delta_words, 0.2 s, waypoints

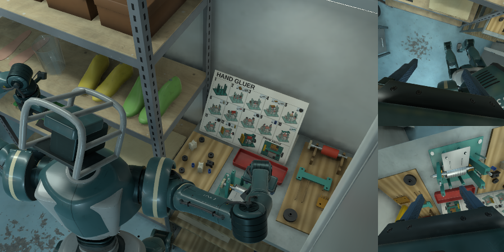R 232 1249 697, 13 96 25, -88 0 47, 87. L -515 989 810, 0 100 0, 88 0 -47, 110. Base. Camera 1421, -2 79 62, 100 2 0

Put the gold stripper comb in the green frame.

R right 41 down 2 tipnear 1 cw 1 tipleft 1 L right 0 tipaway 0 B500500500
